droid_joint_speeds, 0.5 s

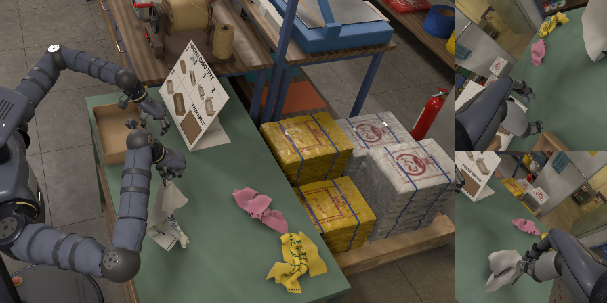R joints 112 44 -75 106 86 -93 53, 507 -149 1190, -5 0 -100, 98 18 -4, 0, tips 17 34 125, 24 49 125, 7 46 125, -10 43 56, -22 42 51. L joints 106 54 -92 107 88 -65 26, 548 179 1067, -3 1 -100, -86 51 3, 46, tips 15 -16 124, 23 -77 125, 6 -77 125, -10 -40 66, -22 -39 59. Torso joints 663. Base. Camera 226 -1037 2270, 33 62 -72, 93 -36 11

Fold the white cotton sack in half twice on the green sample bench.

[0.24, -0.29, 0.26, -0.38, 0.57, -0.18, -0.45, 1.00, 0.000, 0.000, 0.000, 0.000, 0.000, 0.000, 0.000, 0.000, 0.000, 0.000, 0.000, 0.000, 0.000, 0.000, 0.000, -0.04, 0.16, -0.03, 0.11, 0.01, -0.03, -0.06, 0.52, 0.000, 0.000, 0.000, 0.000, 0.000, 0.000, 0.000, 0.000, 0.000, 0.000, 0.000, 0.000, 0.000, 0.000, 0.000, 0.002, 0.000, 0.000, 0.000]
